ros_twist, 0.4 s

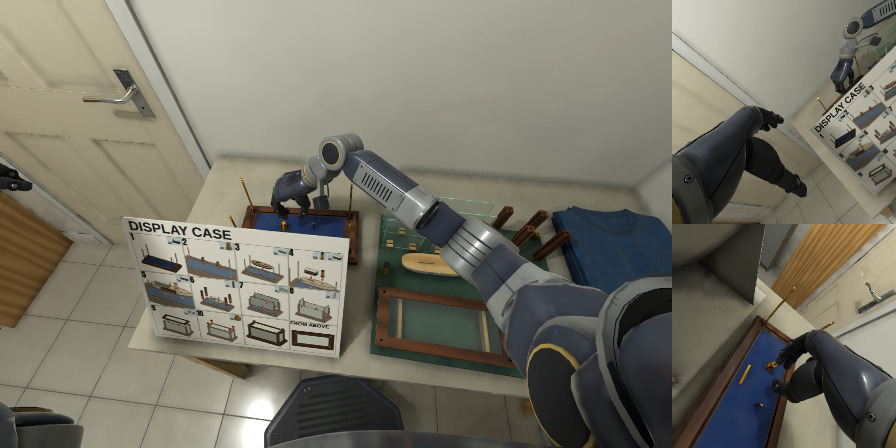R 542 33 907, 1 1 -100, 24 97 1, 22, tips 15 29 124, 24 65 126, 6 66 126, -10 40 66, -21 39 60. L 382 407 1192, 18 -11 -98, -85 49 -21, 96, tips 15 12 123, 21 -106 124, 4 -106 125, -13 -107 122, -28 -104 102. Base. Head -9 56. Camera 104 -8 1509, 54 -8 -83, -15 -99 0

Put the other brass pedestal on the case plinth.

right_twist: {linear: {x: -0.058, y: -0.219, z: 0.131}, angular: {x: 0.06, y: 0.00, z: -0.27}}
right_gripper: {position: 0.027}
right_thumb: {thumb_x: 0.000, thumb_y: -0.007, thumb_z: 0.000}
right_index: {index_x: 0.000, index_y: 0.009, index_z: 0.000}
right_middle: {middle_x: 0.000, middle_y: 0.005, middle_z: 0.000}
right_ring: {ring_x: 0.000, ring_y: 0.000, ring_z: 0.000}
right_little: {little_x: 0.000, little_y: 0.000, little_z: 0.000}
left_twist: {linear: {x: 0.000, y: 0.000, z: 0.000}, angular: {x: 0.00, y: 0.00, z: 0.00}}
left_gripper: {position: 0.096}
left_thumb: {thumb_x: 0.000, thumb_y: 0.000, thumb_z: 0.000}
left_index: {index_x: 0.000, index_y: 0.000, index_z: 0.000}
left_middle: {middle_x: 0.000, middle_y: 0.000, middle_z: 0.000}
left_ring: {ring_x: 0.000, ring_y: 0.000, ring_z: 0.000}
left_little: {little_x: 0.000, little_y: 0.000, little_z: 0.000}
cmd_vel: {linear: {x: 0.000, y: 0.000}, angular: {z: 0.000}}
head: {pan: 0.00, tilt: 0.00}
